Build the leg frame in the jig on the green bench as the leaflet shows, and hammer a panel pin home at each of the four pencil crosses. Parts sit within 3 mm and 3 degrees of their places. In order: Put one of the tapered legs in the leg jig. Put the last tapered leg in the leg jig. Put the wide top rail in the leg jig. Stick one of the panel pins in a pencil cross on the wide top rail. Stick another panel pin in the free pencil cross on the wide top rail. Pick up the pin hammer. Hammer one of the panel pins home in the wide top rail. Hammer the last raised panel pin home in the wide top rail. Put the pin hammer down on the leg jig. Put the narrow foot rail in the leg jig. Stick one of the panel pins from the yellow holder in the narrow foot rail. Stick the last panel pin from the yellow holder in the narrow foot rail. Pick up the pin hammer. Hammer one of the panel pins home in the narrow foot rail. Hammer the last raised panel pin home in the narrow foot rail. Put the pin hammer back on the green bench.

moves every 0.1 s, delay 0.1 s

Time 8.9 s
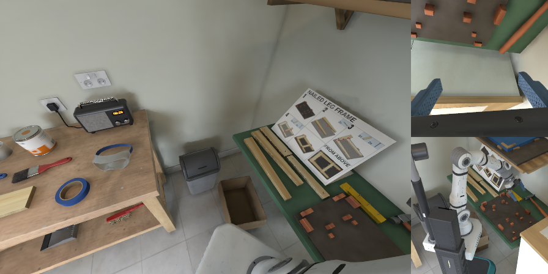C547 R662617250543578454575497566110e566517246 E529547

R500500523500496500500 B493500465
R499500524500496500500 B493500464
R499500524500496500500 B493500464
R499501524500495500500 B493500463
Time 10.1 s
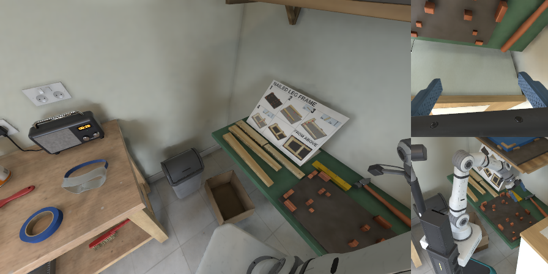C547 R659617280551578463561497579110e569518253 E529547

R495500526500495500500 B492499457
R494500525500495500500 B492498456
R494500525500495500500 B492498456
R493500526500495500500 B491498455
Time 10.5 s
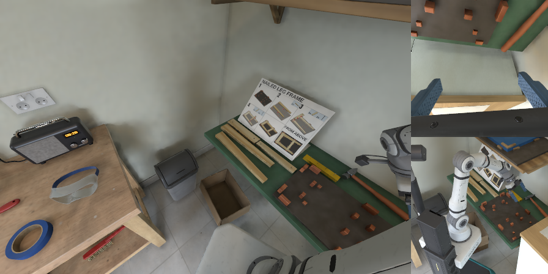C547 R657617290553578466556497583110e569518256 E529547

R493500526500495500500 B491498454
R492500524501495500500 B491497453
R493501525501495500500 B492497453
R491500526500495500500 B492497453
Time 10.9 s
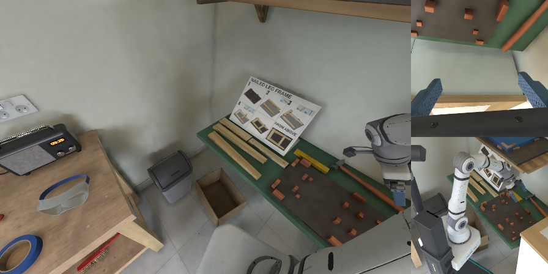C547 R654617300556578470550497586110e569519259 E529547

R491500526500495500500 B491497453
R490500526500494501500 B490497453
R489500524500494500500 B490497453
R489500524500495500500 B491496453
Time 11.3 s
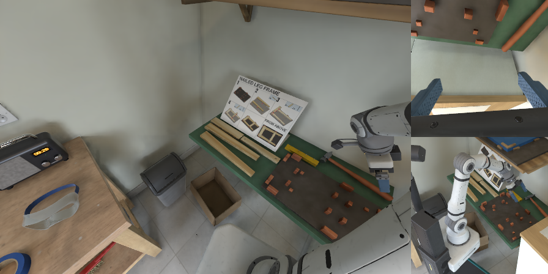C547 R650616312558578475543497590110e569520263 E529547

R489501525500495500500 B491496452
R489500524501495500500 B491496452
R488500523501495500500 B490495452
R487499523500495500500 B491495453
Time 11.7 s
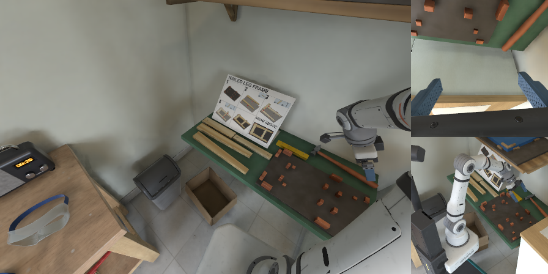C547 R646617321560578479537497593110e569521266 E529547

R487500524500495501500 B491495453
R487501523500495501500 B492494453
R487500522500495500500 B491494454
R486500522500495500500 B491494455
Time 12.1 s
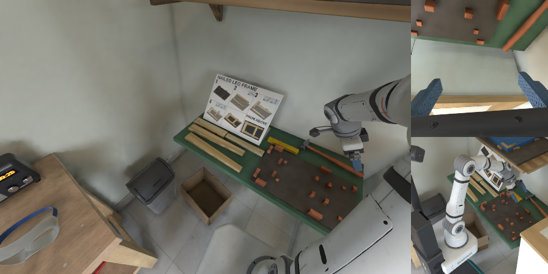C547 R641617330560578483531497595110e567521270 E529547

R485500522500494500500 B491493455
R485500521500494500500 B492493455
R486500520500495500500 B491493455
R485500519500496500500 B492492456
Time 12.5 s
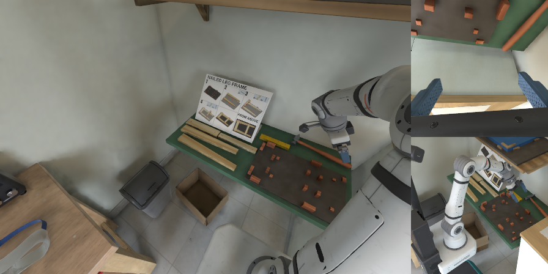C547 R635617339562578488523497597110e566522273 E529547

R485500519500496500500 B492492456
R486500518501495500500 B492492456
R485500517501495500500 B492492457
R484500516500495500500 B493491457
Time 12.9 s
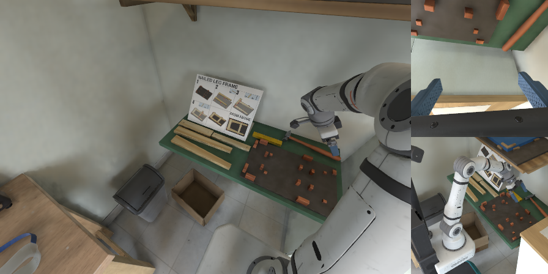C547 R629617347562578492517497599110e565523276 E529547

R485501517500496500500 B493490458
R486501517500496500500 B494490458
R485499515500496500500 B494490459
R486500515500496501500 B494490460
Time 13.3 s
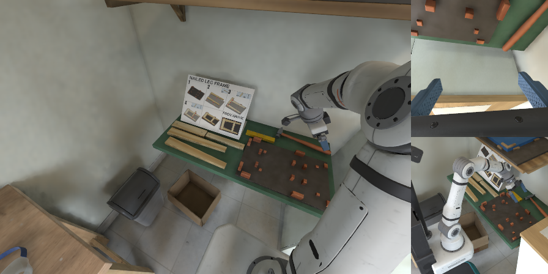C547 R623616354563577496511497599110e563524279 E529547

R485501514500496501500 B494489461
R485499513500496500500 B495489461
R486500513500496500500 B495489462
R486500513500496500500 B495488463
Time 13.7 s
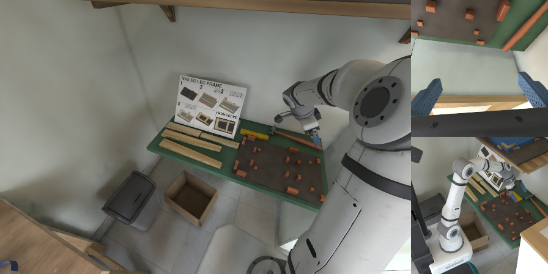C547 R617617360563578499505497600110e561525281 E529547

R486500511500496500500 B496488464
R487500511500496500500 B496488466
R487500511500497500500 B496487467
R486499510501497500500 B497487468
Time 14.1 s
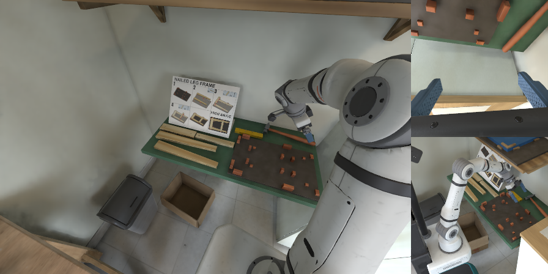C547 R610617365563578502499498600110e559526283 E529547

R487500509501497500500 B498487469
R489501509500497500500 B498487470
R488500508500497500500 B498486472
R488500508500497500500 B499486473
